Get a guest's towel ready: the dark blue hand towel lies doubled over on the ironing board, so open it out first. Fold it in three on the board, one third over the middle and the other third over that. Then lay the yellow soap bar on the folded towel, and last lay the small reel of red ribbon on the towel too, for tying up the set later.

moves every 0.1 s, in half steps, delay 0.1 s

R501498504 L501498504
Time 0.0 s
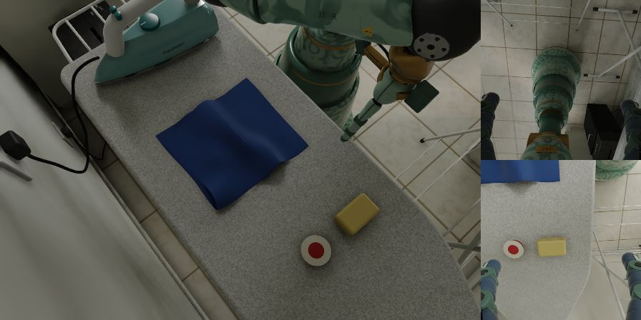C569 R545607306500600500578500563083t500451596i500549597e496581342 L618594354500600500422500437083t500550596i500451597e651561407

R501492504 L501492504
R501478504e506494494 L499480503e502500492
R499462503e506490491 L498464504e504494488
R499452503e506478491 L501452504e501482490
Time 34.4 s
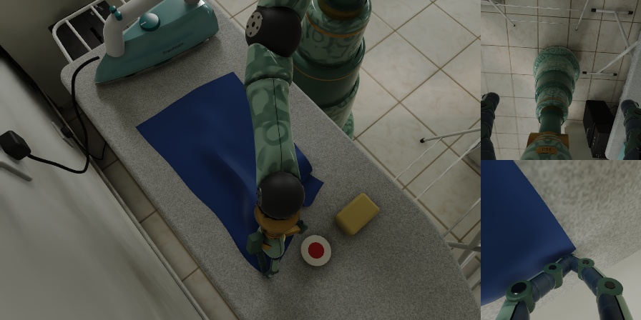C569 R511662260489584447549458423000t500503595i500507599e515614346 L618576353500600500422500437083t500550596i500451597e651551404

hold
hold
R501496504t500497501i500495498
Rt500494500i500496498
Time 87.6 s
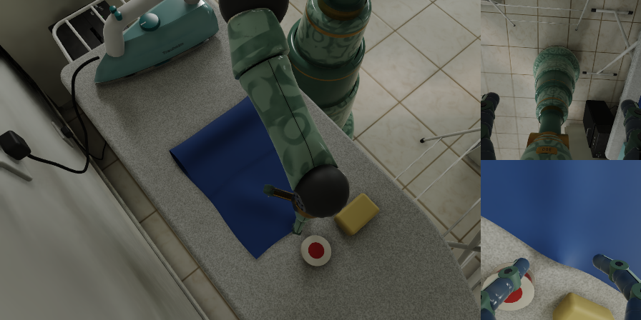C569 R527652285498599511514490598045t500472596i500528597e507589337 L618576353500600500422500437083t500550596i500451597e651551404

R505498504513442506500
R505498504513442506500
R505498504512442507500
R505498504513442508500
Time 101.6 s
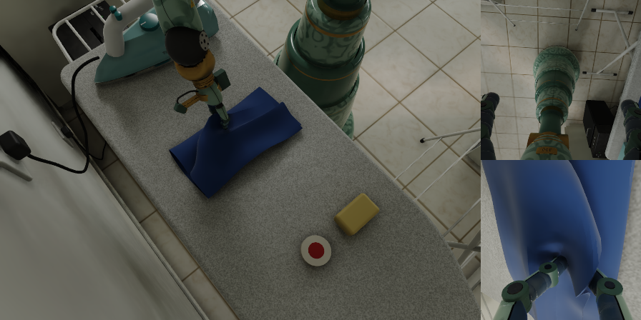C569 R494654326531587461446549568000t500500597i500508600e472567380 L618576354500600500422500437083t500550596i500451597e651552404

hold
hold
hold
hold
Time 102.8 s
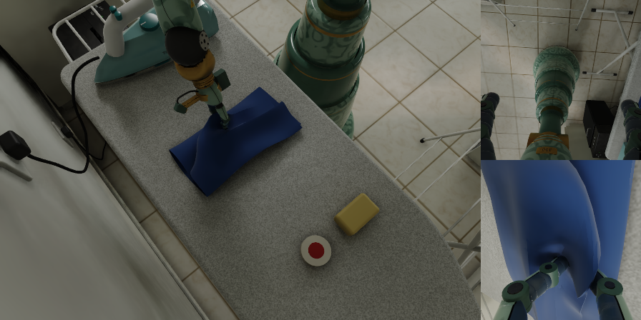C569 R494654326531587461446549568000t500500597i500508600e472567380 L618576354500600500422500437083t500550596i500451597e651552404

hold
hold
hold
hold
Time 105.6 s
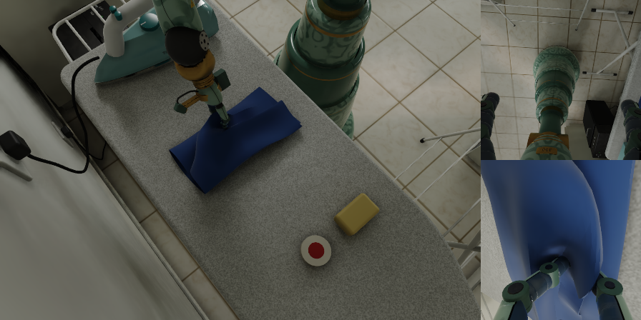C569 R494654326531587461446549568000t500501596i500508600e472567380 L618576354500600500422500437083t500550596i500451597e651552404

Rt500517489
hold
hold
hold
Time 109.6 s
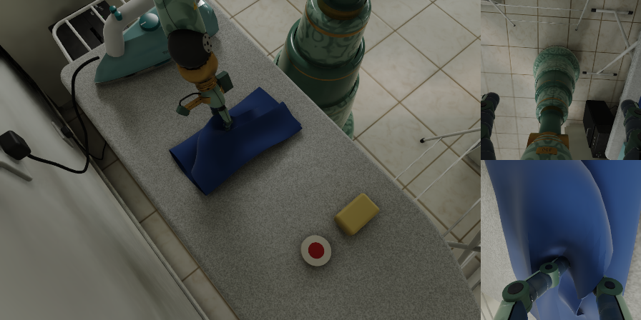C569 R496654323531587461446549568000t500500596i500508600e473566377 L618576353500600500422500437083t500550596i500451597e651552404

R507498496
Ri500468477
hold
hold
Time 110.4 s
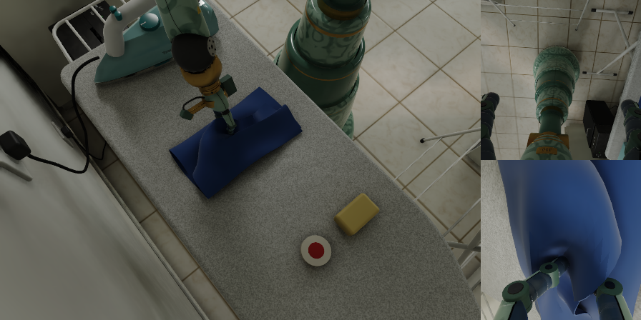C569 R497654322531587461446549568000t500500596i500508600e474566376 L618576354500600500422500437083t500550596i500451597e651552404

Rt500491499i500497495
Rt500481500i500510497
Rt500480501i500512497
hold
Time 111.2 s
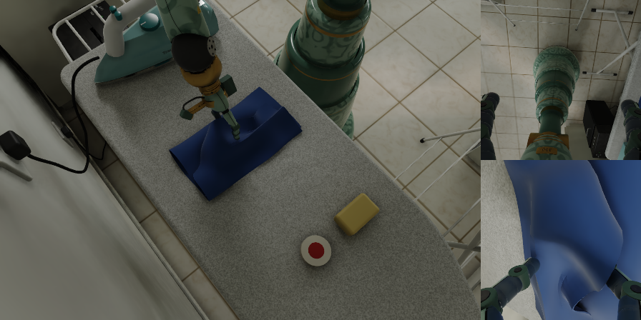C569 R497654322531587461446549568029t500480596i500519597e474566376 L618576354500600500422500437083t500550596i500451597e651552404

R496496505
R497494507
R497494507
hold
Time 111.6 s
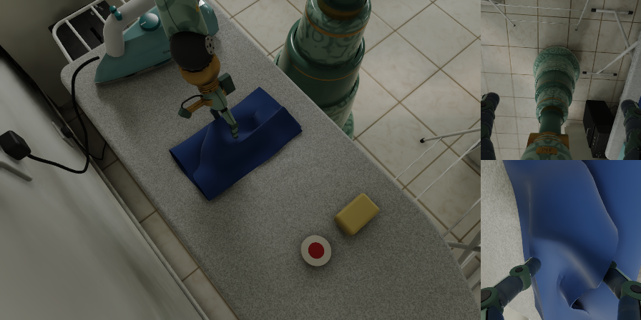C569 R496653323531587461446549568028t500480596i500519597e473566377 L618576354500600500422500437083t500550596i500451597e651552404

R496496505
R496494505
R497496507
hold
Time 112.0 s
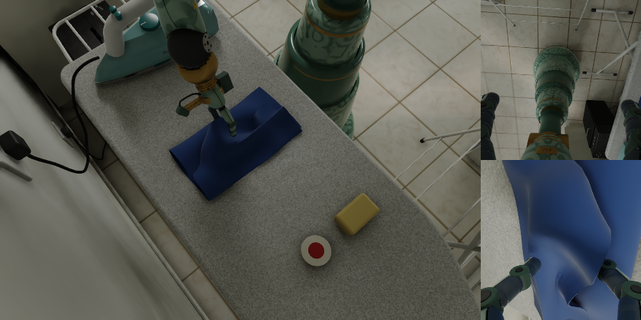C569 R495653324531587461446549568028t500480596i500519597e473566378 L618576354500600500422500437083t500550596i500451597e651552404

R499498503
hold
hold
R512500507t500505500i500495500
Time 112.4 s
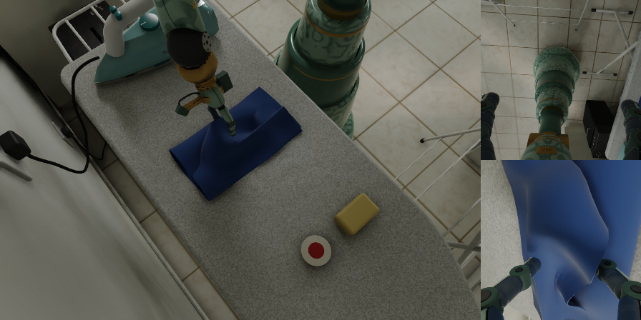C569 R495653324531587461446549568028t500480596i500519597e473566379 L618576354500600500422500437083t500550596i500451597e651552404

R523504509
R530506509t500505500
R529506507t500504499i500494499
R529506507t500512495i500482493
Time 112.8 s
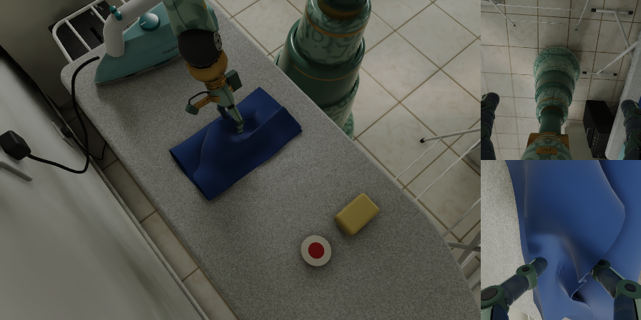C569 R501654325531587461446549568017t500486596i500514596e475563373 L618576353500600500422500437083t500550596i500451597e651552404

R529506507t500504499i500493498
R529506507t500497501i500503501
R529504507t500493503i500509504
R528504513t500496502
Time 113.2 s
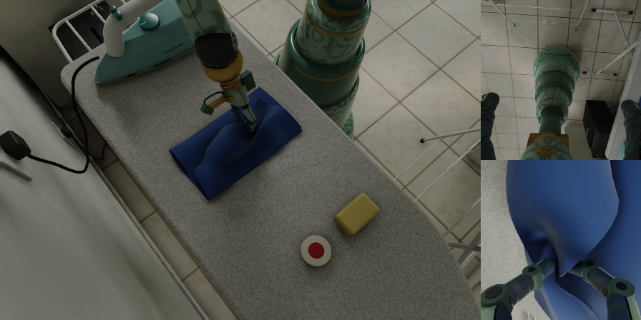C569 R507656326531587462446549568012t500488596i500510596e479561364 L618576354500600500422500437083t500550596i500451597e651552404

R525504517i500503501
R523502521
R521500522
R520498523
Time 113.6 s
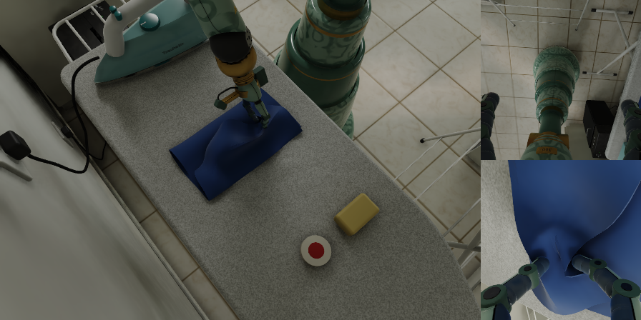C569 R512657330531587461446549568016t500486597i500513597e482560360 L618576354500600500422500437083t500550596i500451597e651552404

R518498520
R510498512
hold
R501498504
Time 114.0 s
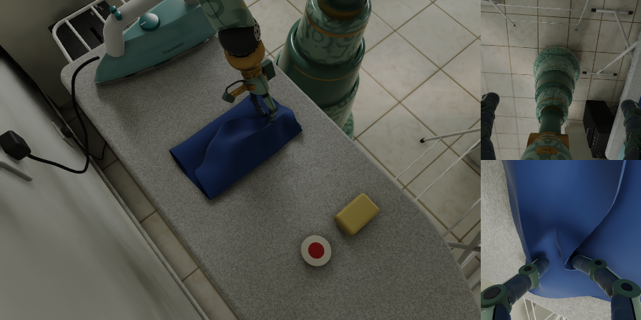C569 R515657332531587461446549568016t500486597i500513597e482560359 L618576354500600500422500437083t500550596i500451597e651552404

hold
hold
hold
hold
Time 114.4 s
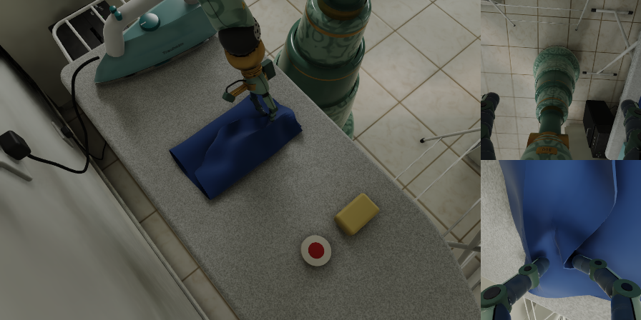C569 R515657332531587461446549568016t500486597i500513597e482560359 L618576354500600500422500437083t500550596i500451597e651552404

hold
R498506501
R498510501
R499506503
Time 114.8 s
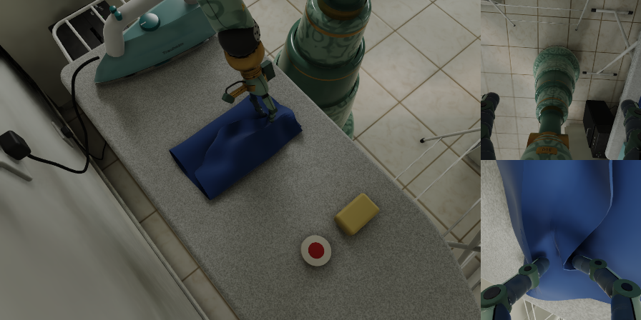C569 R514658332531587461446549568016t500486597i500513597e482561359 L618576354500600500422500437083t500550596i500451597e651552404

hold
hold
R502500496490498492500
R508502490478498485500
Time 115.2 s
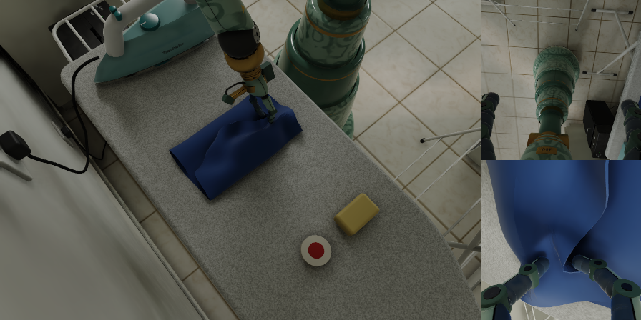C569 R515658332533585459447552566016t500487597i500513597e482562359 L618576354500600500422500437083t500550596i500451597e651552404

R510500489477500484500
R507498488481500486500
R506498494489500490500
hold
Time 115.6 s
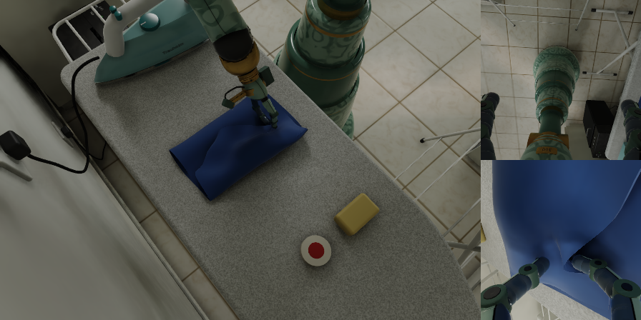C569 R516659329542575449453566558016t500487597i500513597e481566360 L618576354500600500422500437083t500550596i500451597e651552404

hold
hold
hold
hold
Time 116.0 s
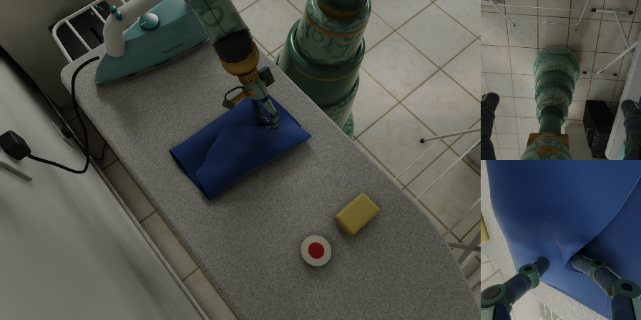C569 R516659329542575449453566558016t500487597i500513597e481566360 L618576354500600500422500437083t500550596i500451597e651552404

R489494505502498503500
R478490510507498507500
R474486512509500506500
R475486514506500506500
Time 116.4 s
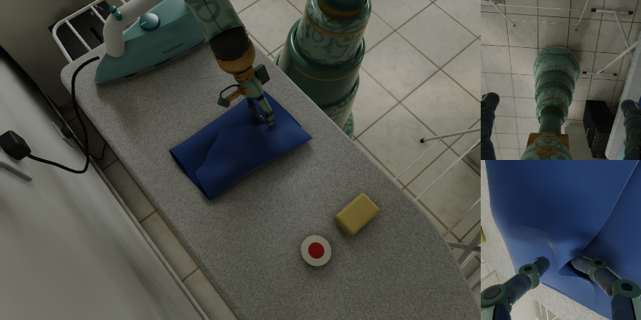C569 R513657330539579452450562561016t500487597i500513597e480563362 L618576354500600500422500437083t500550596i500451597e651552404

R477486513506500506500
R481486510506500506500
R488492508
hold
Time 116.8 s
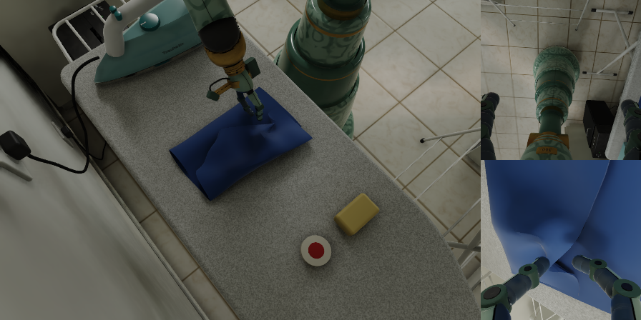C569 R508655332536582455448558563016t500487597i500513597e479560365 L618576354500600500422500437083t500550596i500451597e651552404

R499498503
hold
R501498502501500502500t500497500i500503500
R508496497511498510500
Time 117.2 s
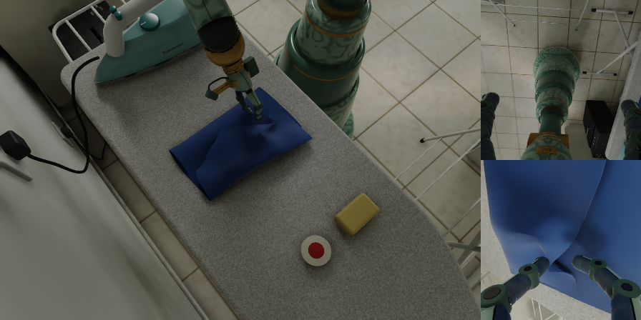C569 R508655332536582455448557563017t500486597i500514597e479559365 L618576354500600500422500437083t500550596i500451597e651552404

R516496495522496519500i500502500
R518496495527496523500
R519496497526496521500
R518496495525496520500
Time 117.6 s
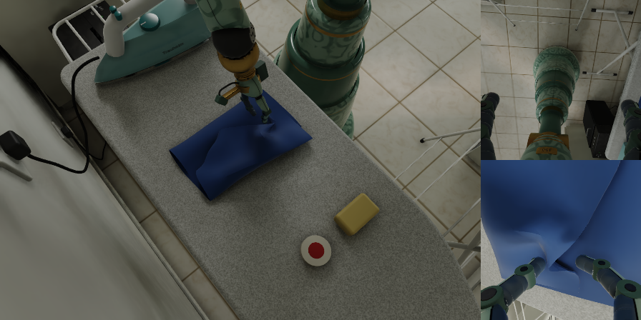C569 R512654330523593472438536570021t500484597i500516597e488554354 L618576353500600500422500437083t500550596i500451597e651552404

R517496493526496521500e576476433
R518502495526496521500
R518510495522496519500
R515520497520498516500
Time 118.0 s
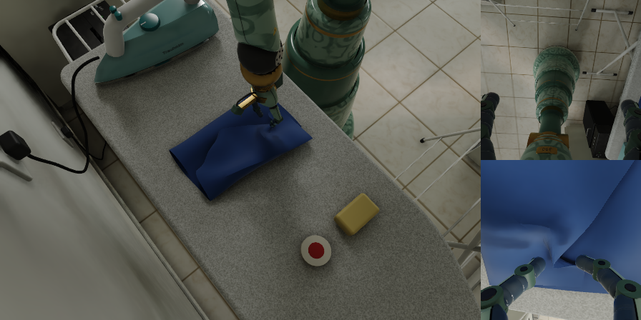C569 R515656329509599490432513572021t500484597i500516597e506550340 L618576354500600500422500437083t500550596i500451597e651552404

R510526501515500512500
R505520504508500509500
R502508503
hold
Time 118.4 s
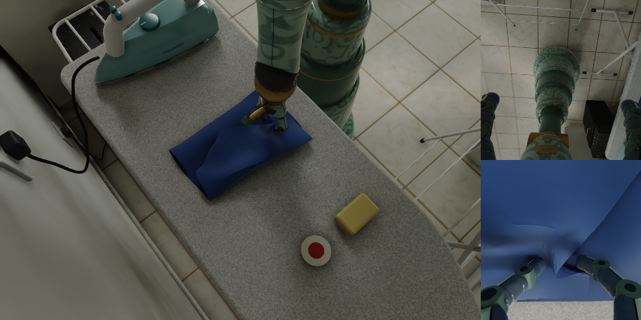C569 R517660329502600498431503573021t500484597i500516597e515554334 L618576353500600500422500437083t500550596i500451597e651552404

hold
hold
hold
hold
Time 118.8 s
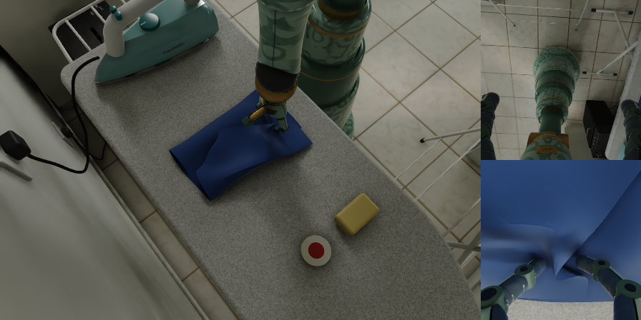C569 R517660329502600498431503573021t500484597i500516597e515554334 L618576354500600500422500437083t500550596i500451597e651552404

R498498501t500506500i500495500
hold
Rt500506500i500495500
Rt500506500i500495500
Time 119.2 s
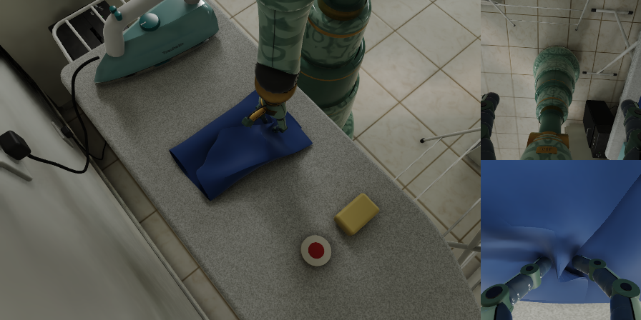C569 R516660328502600498431503573011t500489597i500511597e515554334 L618576354500600500422500437083t500550596i500451597e651552404

R499498503t500506500i500495500
Rt500506500i500495500
Rt500506500i500494500
Rt500507499i500494499
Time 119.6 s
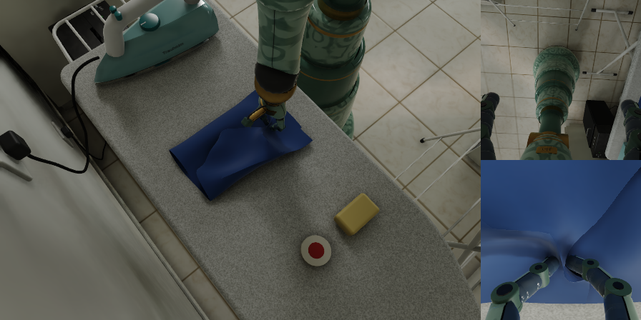C569 R516660328502600498431503573004t500494598i500508598e515554334 L618576354500600500422500437083t500550596i500451597e651552404

Rt500508499i500493499
Rt500504498i500491498
Rt500509496i500489496
Rt500516491i500479489
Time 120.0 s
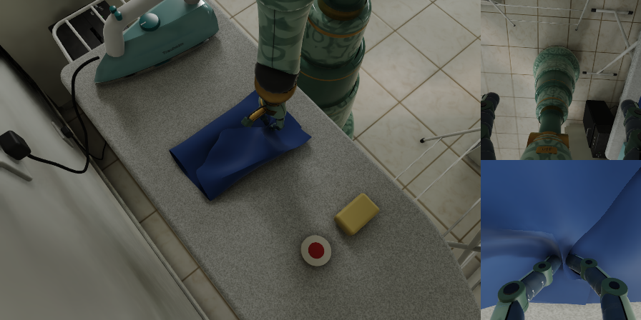C569 R516660328502600498431503573003t500494599i500508599e515554334 L618576354500600500422500437083t500550596i500451597e651552404

R499498503t500522487i500472482
Rt500522486i500472481
hold
hold
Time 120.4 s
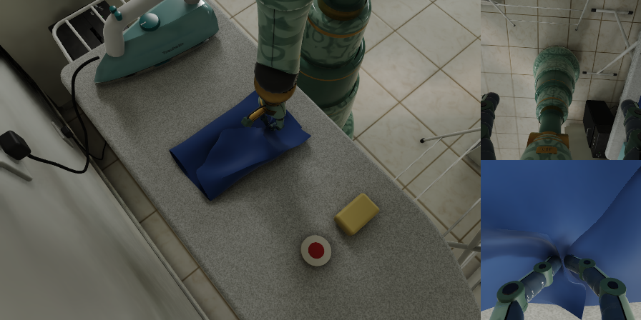C569 R516660328502600498431503573000t500495598i500506598e515554334 L618576354500600500422500437083t500550596i500451597e651552404

Rt500521487
hold
hold
hold
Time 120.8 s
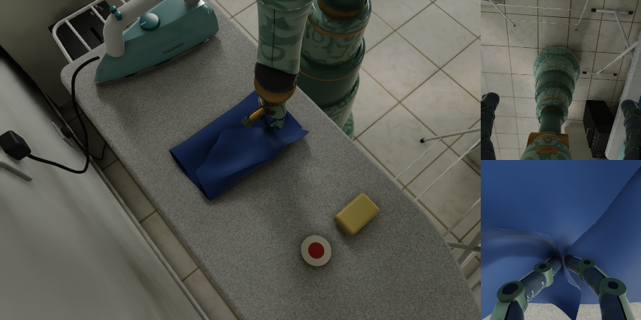C569 R516660328502600498431503573000t500495598i500506598e515554334 L618576354500600500422500437083t500550596i500451597e651552404

hold
hold
R501496504
R499492506
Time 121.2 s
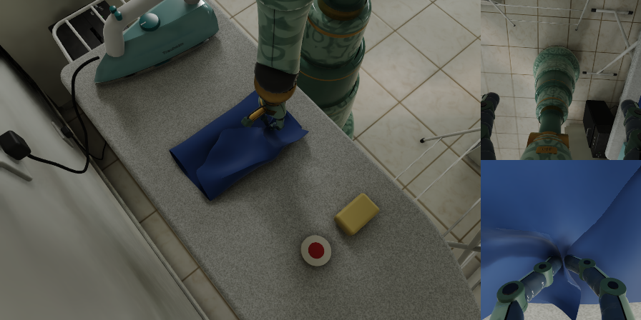C569 R516660329502600498431503573000t500496598i500506598e515554334 L618576354500600500422500437083t500550596i500451597e651552404

R497490507
R496486508
R493484512
R492484513
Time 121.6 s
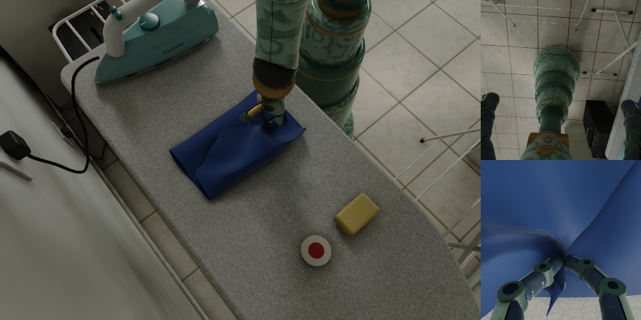C569 R515657330502600498431503573000t500496598i500506598e514551336 L618576354500600500422500437083t500550596i500451597e651552404

R493488512
hold
hold
hold
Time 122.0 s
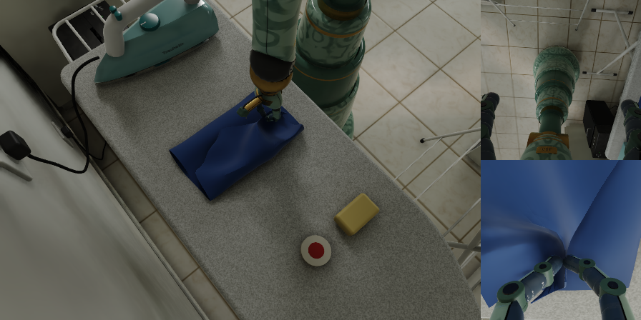C569 R514656331502600498431503573000t500496598i500506598e513550336 L618576354500600500422500437083t500550596i500451597e651552404

hold
hold
hold
hold
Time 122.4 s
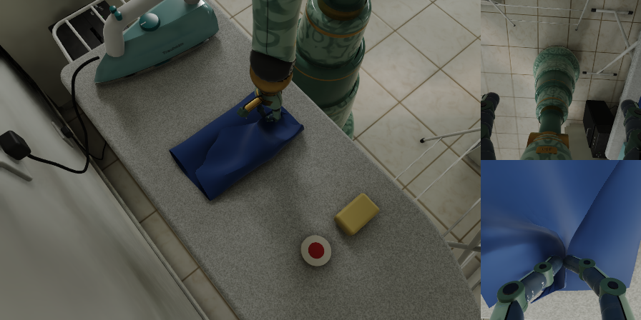C569 R514656331502600498431503573000t500496598i500506598e513550336 L618576354500600500422500437083t500550596i500451597e651552404

hold
hold
hold
R493484512489502490500
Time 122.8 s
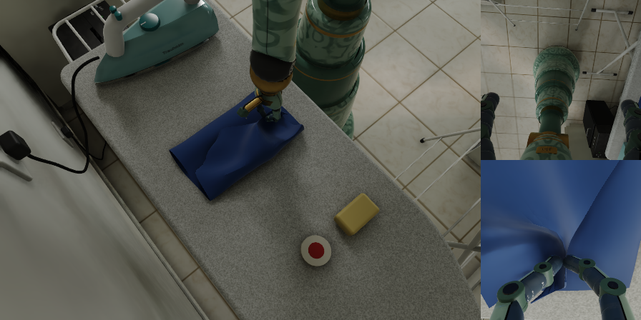C569 R514656331502600498431503573000t500496598i500506598e513550336 L618576354500600500422500437083t500550596i500451597e651552404

R487474520481504482500
R485476529476504478500
R486480530474506479500
R489486531474508479500
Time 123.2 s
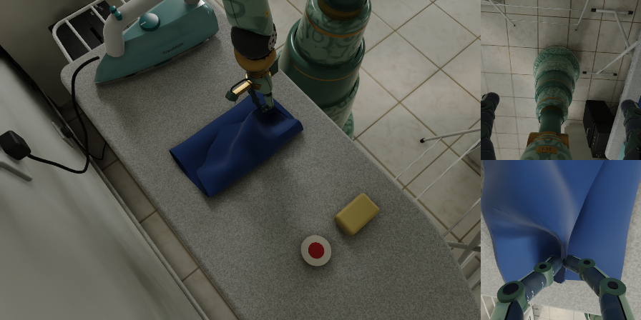C569 R512651335517597481436526573000t500496598i500506598e493548352 L618576354500600500422500437083t500550596i500451597e651552404

R490492528478508481500
R495496518487504487500
R498498508
hold
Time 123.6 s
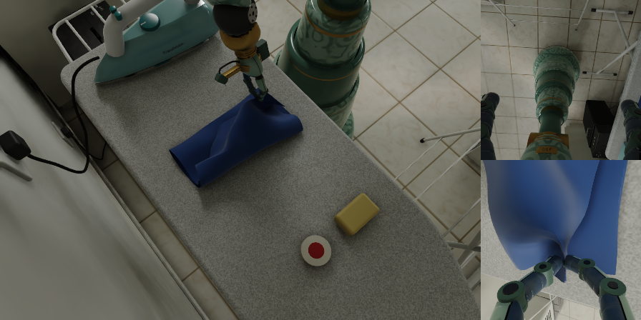C569 R510650339525592470442539571000t500496598i500506598e483551363 L618576354500600500422500437083t500550596i500451597e651552404

hold
hold
hold
hold
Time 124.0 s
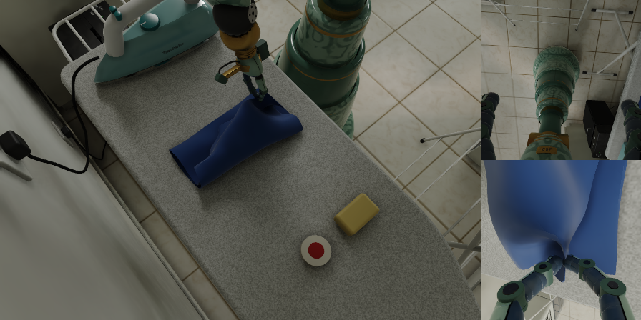C569 R510650339525592470442539571000t500496598i500506598e483551363 L618576354500600500422500437083t500550596i500451597e651552404

hold
hold
hold
hold
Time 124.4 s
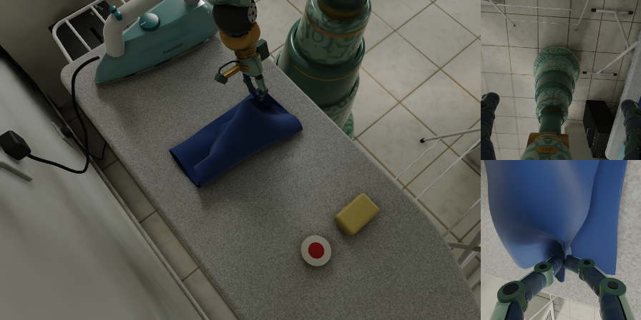C569 R510650339525592470442539571000t500496598i500506598e483551363 L618576354500600500422500437083t500550596i500451597e651552404

hold
hold
hold
hold
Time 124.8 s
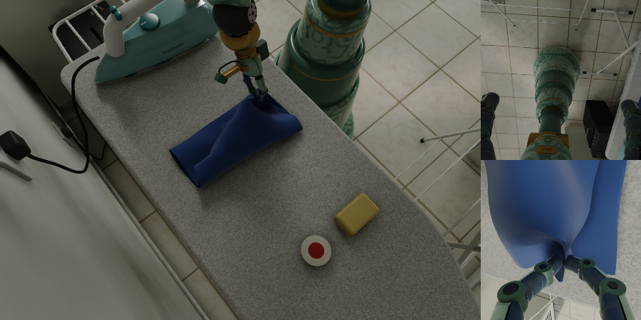C569 R510650339525592470442539571000t500496598i500506598e483551363 L618576354500600500422500437083t500550596i500451597e651552404

hold
hold
hold
hold
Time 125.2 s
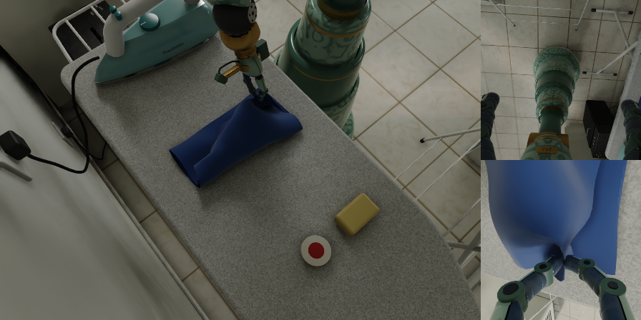C569 R510650339525592470442539571000t500496598i500506598e483551363 L618576354500600500422500437083t500550596i500451597e651552404

hold
hold
hold
hold
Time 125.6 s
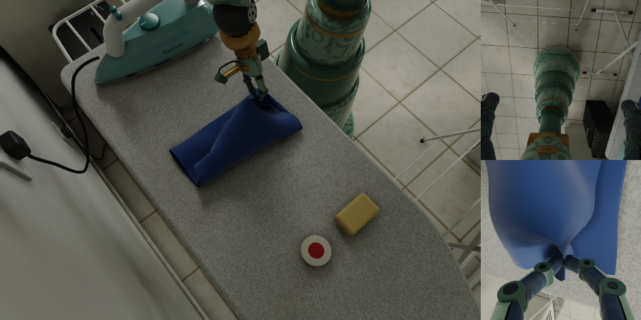C569 R510650339525592470442539571000t500496598i500506598e483551363 L618576354500600500422500437083t500550596i500451597e651552404

hold
hold
hold
hold
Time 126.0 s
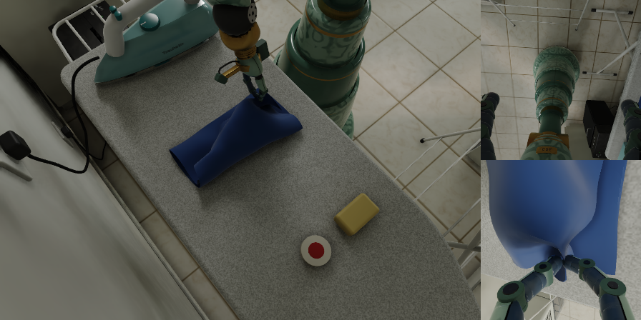C569 R510650339525592470442539571000t500496598i500506598e483551363 L618576354500600500422500437083t500550596i500451597e651552404

hold
hold
hold
hold
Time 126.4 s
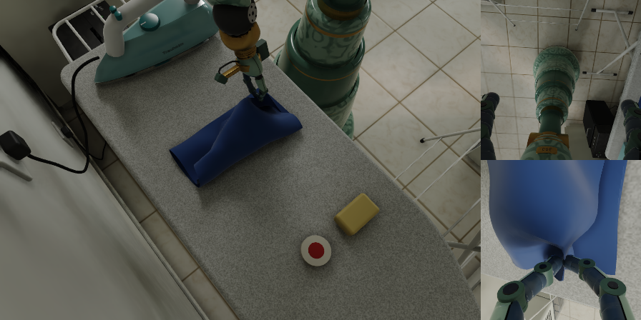C569 R510650339525592470442539571000t500496598i500506598e483551363 L618576354500600500422500437083t500550596i500451597e651552404

hold
hold
hold
hold
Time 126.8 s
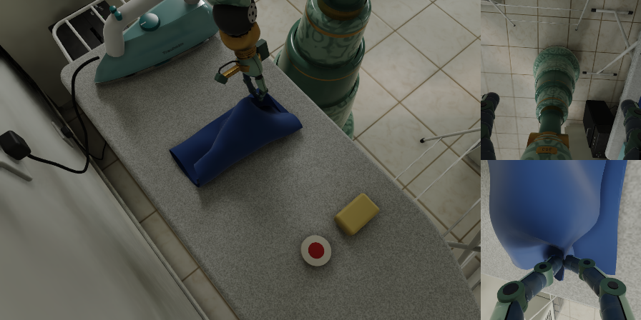C569 R510650339525592470442539571000t500496598i500506598e483551363 L618576354500600500422500437083t500550596i500451597e651552404

hold
hold
hold
hold
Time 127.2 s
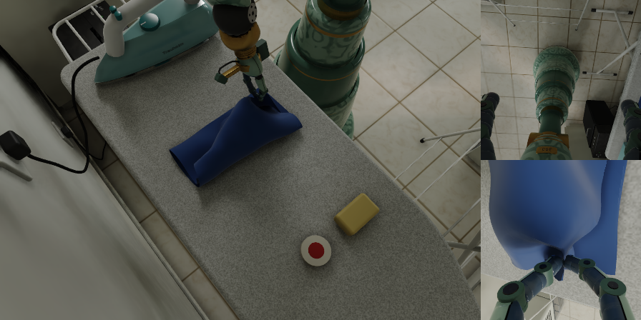C569 R510650339525592470442539571000t500496598i500506598e483551363 L618576354500600500422500437083t500550596i500451597e651552404

hold
hold
hold
hold
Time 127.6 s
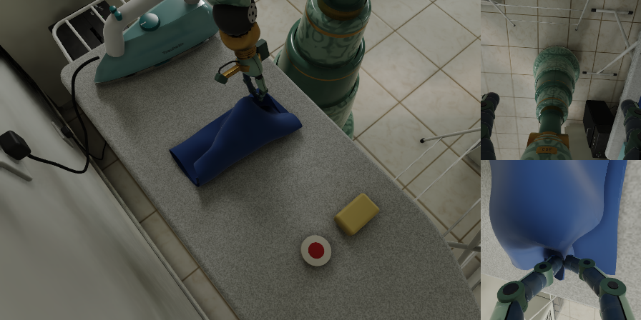C569 R510650339525592470442539571000t500496598i500506598e483551363 L618576354500600500422500437083t500550596i500451597e651552404

hold
hold
hold
hold
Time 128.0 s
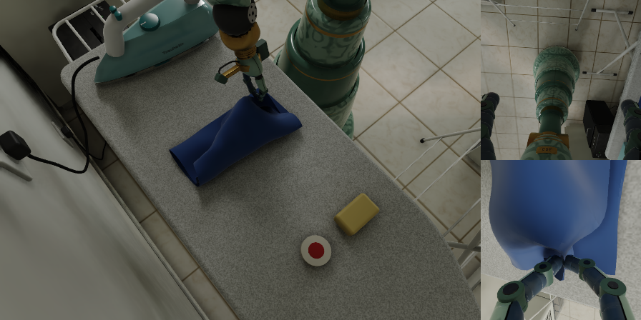C569 R510650339525592470442539571000t500496598i500506598e483551363 L618576354500600500422500437083t500550596i500451597e651552404

hold
hold
hold
hold
